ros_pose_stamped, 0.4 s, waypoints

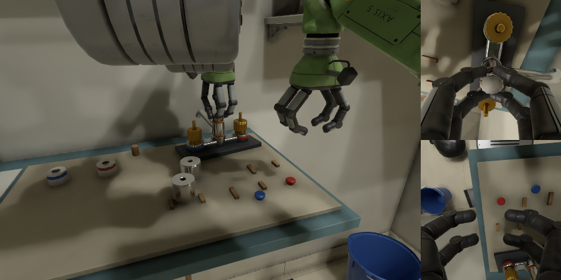R 383 -120 138, 0 0 -100, 0 100 0, 35, tips 19 -26 131, 18 25 131, -18 24 130, -18 -25 131. L 607 9 116, 0 -1 -100, 95 30 0, 7, tips 20 11 144, 18 -12 145, -18 -6 143, -18 4 142. Base. Camera -35 187 336, 89 -21 -41, -24 -97 -3
right_pose: {position: {x: 0.3832, y: -0.1199, z: 0.1377}, orientation: {x: 0.001, y: -1.000, z: -0.001, w: 0.001}}
right_gripper: {position: 0.0350}
right_thumb: {thumb_x: 0.0189, thumb_y: -0.0258, thumb_z: 0.1312}
right_index: {index_x: 0.0184, index_y: 0.0253, index_z: 0.1310}
right_middle: {middle_x: -0.0184, middle_y: 0.0244, middle_z: 0.1301}
right_ring: {ring_x: -0.0184, ring_y: -0.0251, ring_z: 0.1308}
left_pose: {position: {x: 0.6068, y: 0.0087, z: 0.1164}, orientation: {x: 0.592, y: 0.806, z: -0.002, w: 0.002}}
left_gripper: {position: 0.0065}
left_thumb: {thumb_x: 0.0203, thumb_y: 0.0105, thumb_z: 0.1444}
left_index: {index_x: 0.0184, index_y: -0.0120, index_z: 0.1447}
left_middle: {middle_x: -0.0184, middle_y: -0.0065, middle_z: 0.1432}
left_ring: {ring_x: -0.0184, ring_y: 0.0040, ring_z: 0.1417}
base: {forward: 0.0000, left: 0.0000, turn_left: 0.000}

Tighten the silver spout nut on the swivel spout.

right_pose: {position: {x: 0.3828, y: -0.1196, z: 0.1379}, orientation: {x: 0.001, y: -1.000, z: 0.000, w: 0.001}}
right_gripper: {position: 0.0353}
right_thumb: {thumb_x: 0.0189, thumb_y: -0.0257, thumb_z: 0.1312}
right_index: {index_x: 0.0184, index_y: 0.0251, index_z: 0.1309}
right_middle: {middle_x: -0.0184, middle_y: 0.0239, middle_z: 0.1300}
right_ring: {ring_x: -0.0184, ring_y: -0.0254, ring_z: 0.1309}
left_pose: {position: {x: 0.6051, y: 0.0093, z: 0.1178}, orientation: {x: 0.872, y: 0.489, z: -0.002, w: -0.001}}
left_gripper: {position: 0.0000}
left_thumb: {thumb_x: 0.0181, thumb_y: -0.0145, thumb_z: 0.1295}
left_index: {index_x: 0.0204, index_y: 0.0239, index_z: 0.1207}
left_middle: {middle_x: -0.0184, middle_y: 0.0244, middle_z: 0.1212}
left_ring: {ring_x: -0.0184, ring_y: -0.0232, ring_z: 0.1223}
base: {forward: 0.0002, left: 0.0000, turn_left: 0.000}
